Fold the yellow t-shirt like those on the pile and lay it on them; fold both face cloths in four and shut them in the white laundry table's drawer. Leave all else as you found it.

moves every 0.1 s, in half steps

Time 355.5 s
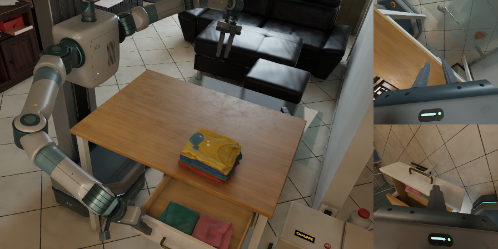C538 R482752419552583520419541541000e383681460 L558704659485594470590526536039e511659740

R501538504504498499500
R499526503
R499514503
hold
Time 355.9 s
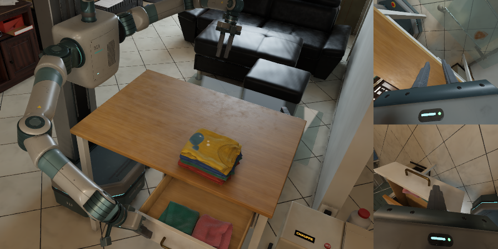C538 R483756419552583521418540541000e386683461 L558704659485594470590526536039e511659740

hold
hold
R499498503
R501498504
R501498509
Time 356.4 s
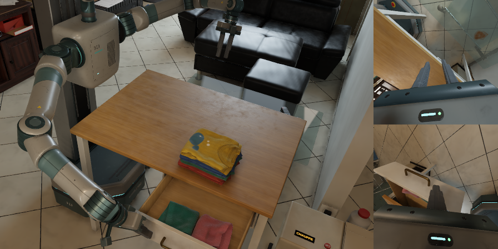C538 R483756419552583521418540541000e386683461 L558704659485594470590526536039e511659740

R502498513
R504500517
R509500520
R511500524
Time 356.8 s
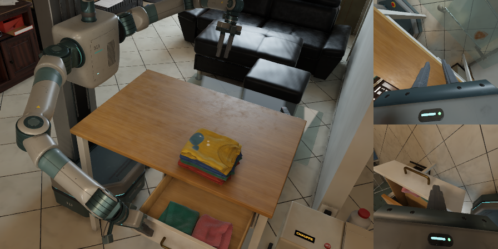C538 R484757422552583521418540541000e385683461 L558704659485594470590526536039e511659740

R512498528
R513496533
R514496534
R516498540
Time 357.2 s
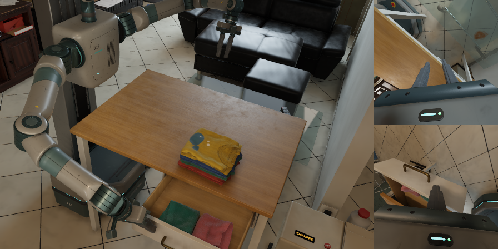C538 R486757426552583521418540541000e383682460 L558704658485594470590526536039e511659740

R517498546
R520498550
R521498548
R522498550
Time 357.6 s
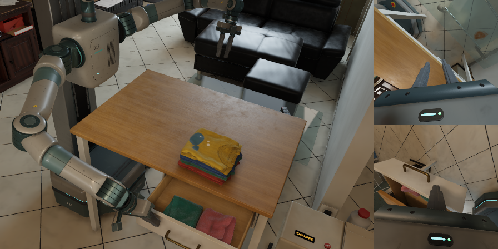C538 R489757432552583521418541541000e382682460 L558704659485594470590526536039e511659740

R524496552
R525496551
R524494549
R524494549
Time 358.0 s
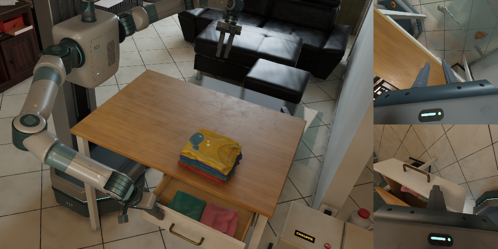C538 R492757439551583521418540541000e382681460 L558704659485594470590526536039e511659740

R525496551e511490502
R525496551
R524496549
R523494547
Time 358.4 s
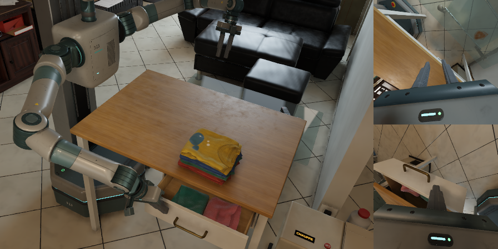C538 R496757447551583521418540541000e383680460 L558704659485594470590526536039e511658740

R523496547
R524496549
R524498552
R524498552
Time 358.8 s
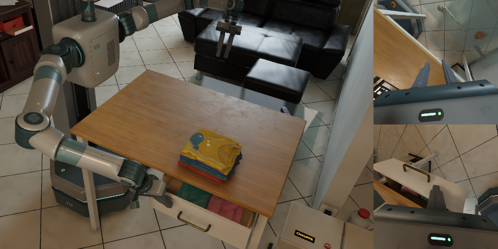C538 R500757453552583521418540541000e385679460 L558704659485594470590526536039e511658740

R522498550
R521496548
R521496548
R520496547
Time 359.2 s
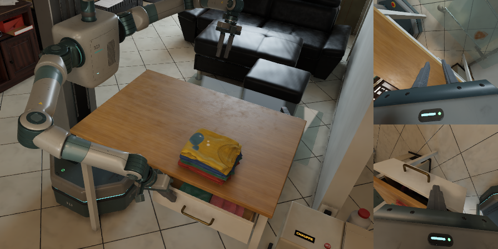C538 R503757460552583521418540541000e387679461 L559704659485594470590526536039e511658740

R519496545
R517496542
R517496539
R515496536e517494503
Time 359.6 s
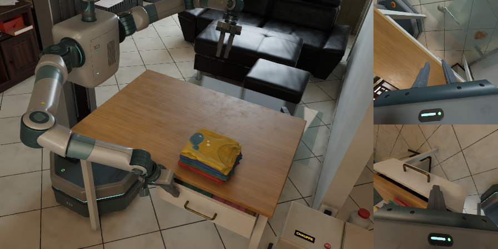C538 R506757466552583521418540541000e389678461 L559704659485594470590526536039e511658740

R516496533e517494503
R512496528e517494503 Le502498496
R510498525
R507498517
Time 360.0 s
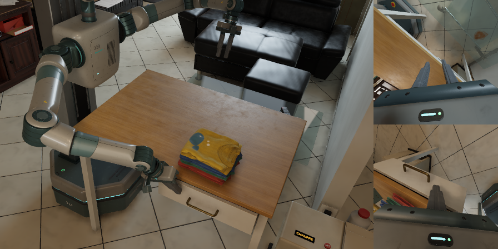C538 R508757470552583521418540541000e391677461 L559704659485594470590526536039e511658740

R505498514
hold
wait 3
R501498504
R503500508
